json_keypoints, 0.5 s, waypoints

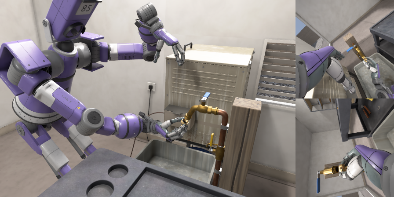R 624 48 860, 79 22 57, 51 -76 -41, 22, tips 15 24 125, 24 63 125, 6 60 124, -10 43 56. L 508 132 1096, 1 4 -100, -100 0 -1, 96, tips 15 12 123, 21 -106 124, 4 -106 125, -13 -107 122. Camera 858 -732 1296, -42 82 -37, 89 46 1
{"right": {"points": [528.9, 21.9, 791.4, 613.1, 63.8, 868.9, 634.6, 31.7, 851.3], "thumb": [14.5, 24.3, 124.6], "index": [23.7, 63.0, 125.4], "middle": [5.9, 60.5, 124.4], "ring": [-9.8, 43.1, 56.0]}, "left": {"points": [507.3, 127.1, 1215.4, 450.2, 132.2, 1095.1, 566.2, 132.2, 1096.0], "thumb": [15.0, 12.0, 123.1], "index": [21.1, -105.7, 124.2], "middle": [4.0, -106.2, 125.3], "ring": [-12.5, -106.9, 121.5]}}

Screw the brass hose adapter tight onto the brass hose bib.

{"right": {"points": [530.5, 17.1, 802.0, 620.4, 57.8, 871.6, 634.3, 36.7, 860.5], "thumb": [16.3, 35.1, 122.5], "index": [22.8, 57.4, 124.1], "middle": [5.9, 57.1, 123.1], "ring": [-9.8, 43.2, 56.0]}, "left": {"points": [507.8, 127.3, 1213.0, 450.5, 132.4, 1092.8, 566.5, 132.3, 1093.5]}}
